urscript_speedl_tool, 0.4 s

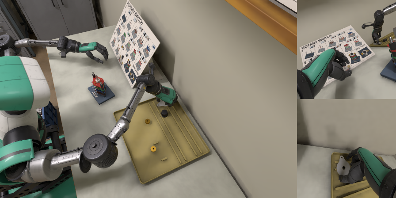R 112 780 539, 2 99 12, 100 -1 -8, 42, tips 15 7 124, 15 86 126, 7 44 74, -10 40 66, -21 39 60. L -235 728 778, 64 75 -16, -77 63 -14, 20, tips 15 -30 124, 21 -64 125, 4 -65 125, -12 -65 122, -27 -67 109. Base. Camera 806, 2 82 58, 100 -2 0

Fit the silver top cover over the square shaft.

speedl(in_tool([0.001, -0.001, 0.012, 0.00, 0.00, 0.00]), a=5) # right
rq_move(143) # right
set_thumb([0.000, 0.000, 0.000]) # right
set_index([0.000, 0.000, 0.000]) # right
set_middle([0.000, 0.000, 0.000]) # right
set_ring([0.000, 0.000, 0.000]) # right
set_little([0.000, 0.000, 0.000]) # right
speedl(in_tool([0.000, 0.000, 0.000, 0.00, 0.00, 0.00]), a=5) # left
rq_move(202) # left
set_thumb([0.000, 0.000, 0.000]) # left
set_index([0.000, 0.000, 0.000]) # left
set_middle([0.000, 0.000, 0.000]) # left
set_ring([0.000, 0.000, 0.000]) # left
set_little([0.000, 0.000, 0.000]) # left
set_base([0.000, 0.000, 0.000])
